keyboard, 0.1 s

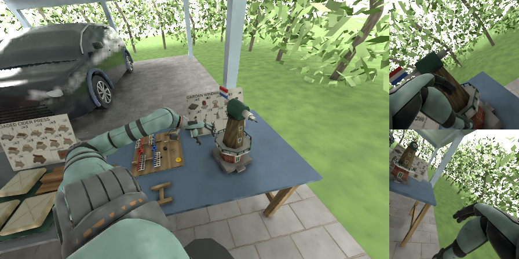R 501 425 -225, -8 91 40, 41 -34 85, 75, tips 13 -4 105, 18 83 105, 4 83 105. L 15 406 410, 40 91 -11, -88 34 -32, 60, tips 13 -4 105, 18 -76 105, 4 -77 105. Base. Head 48 36. Camera 667, -6 65 76, 100 9 0

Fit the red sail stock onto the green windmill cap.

L> thumb 0 -3 -1 middle 0 1 0
